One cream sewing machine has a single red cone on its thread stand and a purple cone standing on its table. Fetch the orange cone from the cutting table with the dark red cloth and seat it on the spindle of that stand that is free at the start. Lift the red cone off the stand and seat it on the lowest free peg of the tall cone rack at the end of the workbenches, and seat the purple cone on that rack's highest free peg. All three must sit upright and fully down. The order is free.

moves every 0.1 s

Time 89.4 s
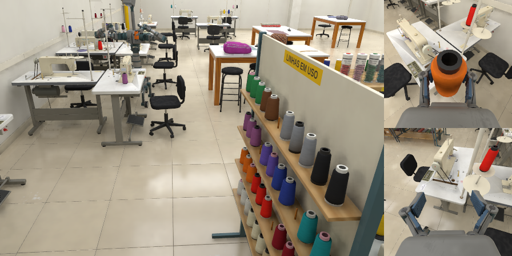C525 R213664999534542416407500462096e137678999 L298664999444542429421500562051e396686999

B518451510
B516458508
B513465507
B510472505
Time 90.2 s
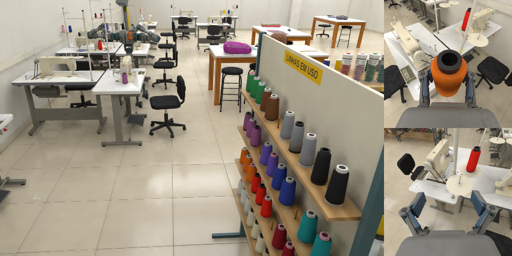C525 R194664999537542417409500460096e113678999 L279664999446542427420500559051e374686999

hold
hold
hold
hold
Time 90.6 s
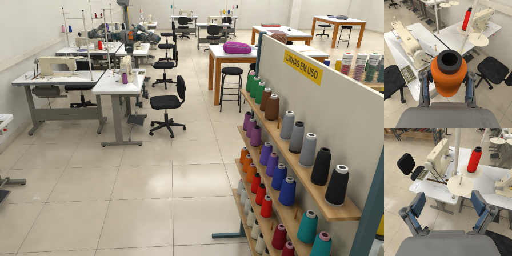C525 R195664999536542417408500460096e113678999 L280664999446542427420500560051e374686999

hold
hold
hold
hold
R498500495500499500500 L492498498500499500500
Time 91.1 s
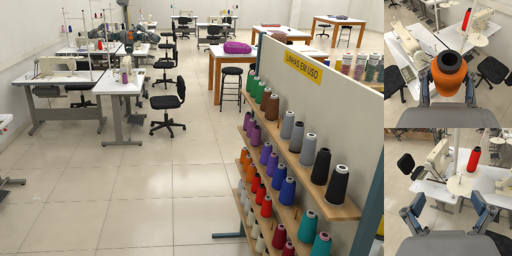C525 R195664999537542417408500460096e113678999 L279664999446542427420500559051e373686999

R495502487500497500500 L482499494500498500500
R492504480500495500500 L471499489500496500500
R490505476500495500500 L465500486500495500500
R488506472500494500500 L459499485499494500500
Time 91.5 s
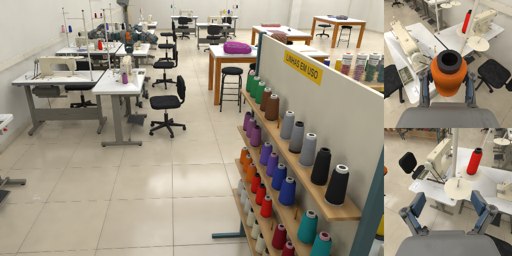C525 R192666999541543420411500454096e113681999 L269664999450542425417500555051e363685999

R487506468499492500500 L454499484499494500500
R487507465499492500500 L452498482500493500500
R486507464499492500500 L452499481500493500500
R486507463499492499500 L452499482499493500500e450489479
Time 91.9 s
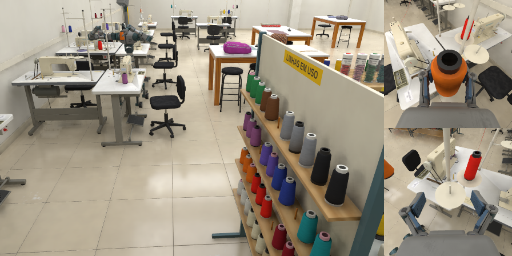C525 R186669999551543425417500444096e115685999 L249664999457543420412500547051e341681999

R487507463500492500500 L452499483499494500500
R488506463500492500500 L453498483499494500500
R488506463499492500500e518505473 L453499482500494500500
R488507463499492500500e521504471 L453499481499493501500
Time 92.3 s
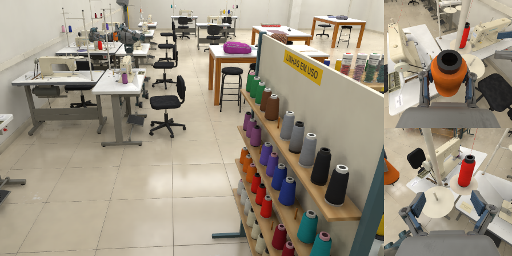C525 R180673999560542432425500434096e121687999 L228665999465543417408500539051e318676999

R488506464499492500500e525502468 L454499482499493501500
R490506467500493500500e527499469 L455499483499494500500
R492505470500493501500e529495472 L458499484499495500500
R493503475499494501500 L464498487499495501500
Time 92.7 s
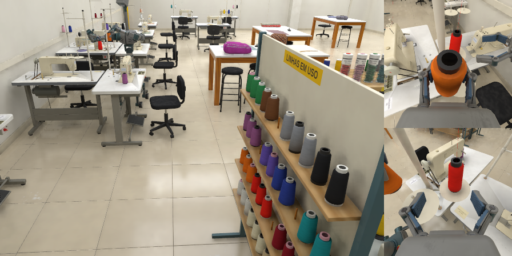C525 R174676999568542440434501425096e132687999 L207666999474543414404501529051e296672999

R495501480499496501500 L471498489499496501500
R497501486500497501500 L478498492500497501500
R499499491 L485498495
R501498496500500500500 L494497498
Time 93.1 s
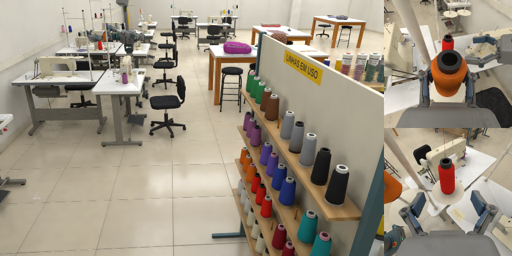C525 R171678999571542444438500421096e141684999 L196666999478543412403500525051e283671999

R502498500500500500500 L500497501499500500500
hold
hold
hold
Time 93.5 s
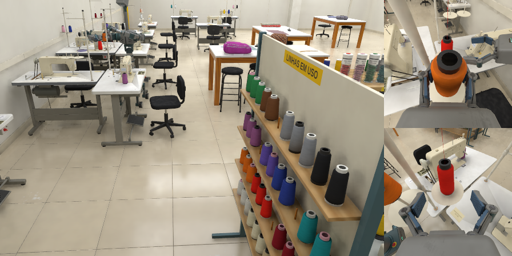C525 R171678999571542444438500421096e141683999 L196666999478542412403500525051e282671999

hold
hold
R502498503
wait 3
R507500499 L501503501
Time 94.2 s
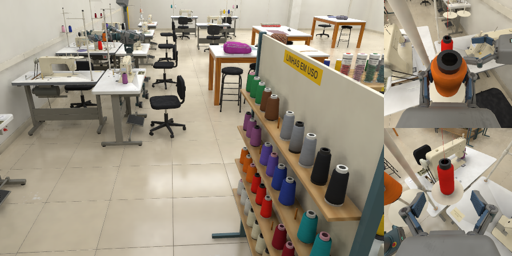C525 R171678999571542444438500421096e141683999 L196666999478542412403500524051e282671999

R512503496 L500508501
R516506492 L500512501
R518508490 L501515501e500507498
R522509489 L502518501
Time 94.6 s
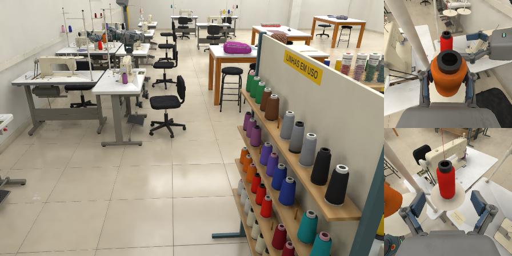C525 R177681999571542444438500421096e146684999 L195671999478542412403500524051e283674999

R524510488 L502519501
R523508488 L501518502
R521509489 L501517503
R518507491 L501515502
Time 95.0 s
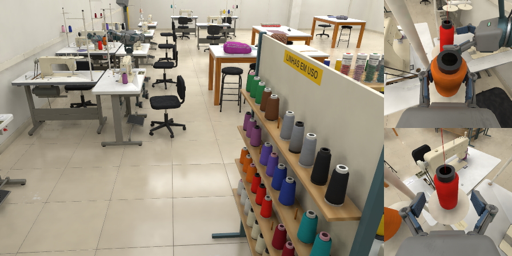C525 R186686999572542444439501421096e154684999 L195680999478542412403500525051e284679999

R515506493 L501512502
R512504496 L502508501
R509502498 L502505501
R505500501 L502503501501500500500
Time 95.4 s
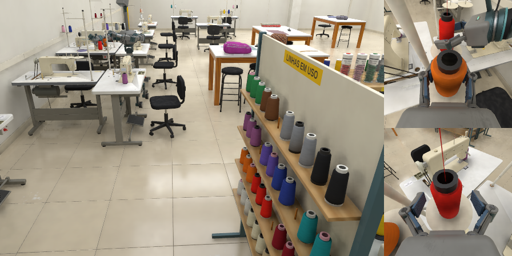C525 R191688999572542444438501421096e160684999 L195684999478542412403500525051e285681999

R503499502
hold
hold
hold
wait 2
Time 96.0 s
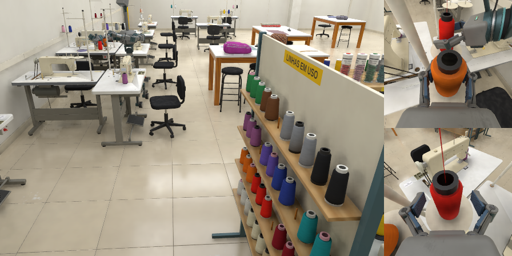C525 R191689999571542444438500421096e161683999 L195684999477542412403500525051e284681999

R502499504
hold
R502499503
hold
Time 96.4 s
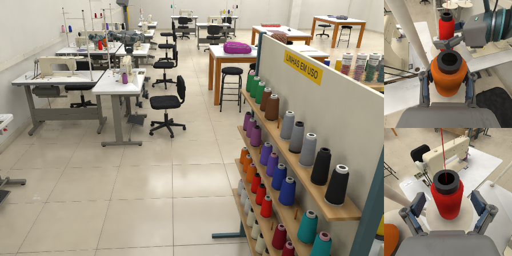C525 R191689999571542444438500421096e160684999 L195684999478542412403500525051e285681999

hold
L502498501500500500500
hold
hold
hold
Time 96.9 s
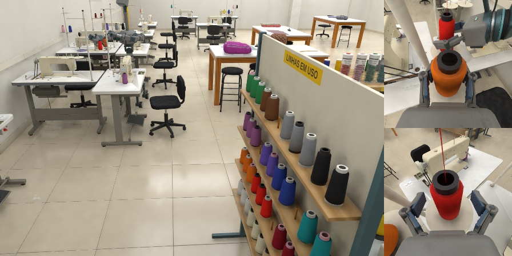C525 R191689999571542444438501421096e161684999 L195684999478542412403500525051e285681999

hold
hold
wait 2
R502498504499500500460 L501498502500500500526
R502498504499500500460
